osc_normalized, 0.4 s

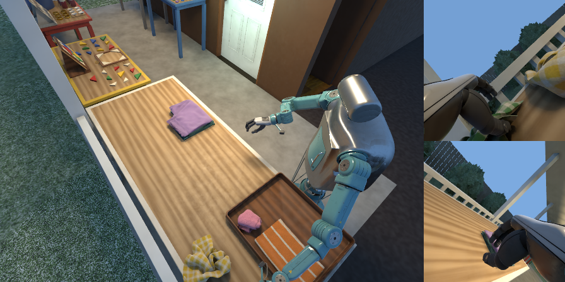R 523 -64 982, 47 7 -88, 87 13 48, 24, tips 15 27 124, 21 66 125, 4 66 125. L 503 785 851, 54 33 -78, -66 -41 -63, 61, tips 15 -9 124, 21 -85 126, 4 -85 126. Base. Camera 605 879 1970, 10 -63 -77, -98 -21 4

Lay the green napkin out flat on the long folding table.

[0.000, 0.000, 0.000, 0.000, 0.000, 0.000, 0.50, 0.000, 0.000, 0.000, 0.000, 0.000, 0.000, 0.000, 0.000, 0.000, -0.024, -0.024, -0.017, 0.000, 0.000, 0.000, 0.19, 0.000, -0.084, 0.000, 0.000, 0.070, 0.000, 0.000, 0.077, 0.000, 0.000, 0.000, 0.000]
